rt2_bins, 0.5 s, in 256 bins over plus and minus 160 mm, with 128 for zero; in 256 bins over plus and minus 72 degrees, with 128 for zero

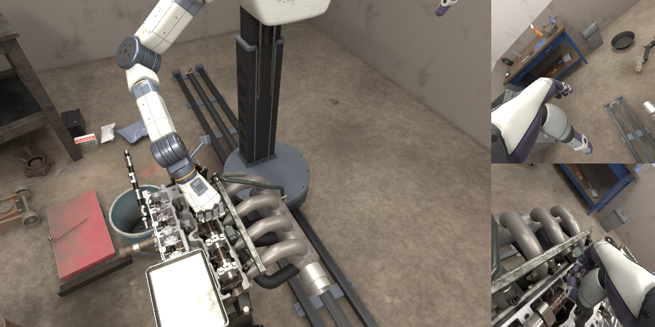R 435 -441 738, -1 0 -100, 92 39 0, 0, tips 18 34 106, 19 55 107, 7 43 72, -10 40 64, -21 40 58. L 625 -13 1258, 0 0 -100, -100 0 0, 96, tips 15 12 123, 21 -106 124, 4 -106 125, -13 -107 122, -28 -104 102. Base. Camera 920 -563 1474, -61 29 -74, 44 90 -1

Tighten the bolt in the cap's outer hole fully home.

0 126 127 128 128 128 36 255 128 129 128 128 127 128 128 128 124 128 128 125 128 128 126 128 128 128 128 128 128 0 128 128 128 128 128 128 128 128 128 128 128 128 128 128 128 128 128 128
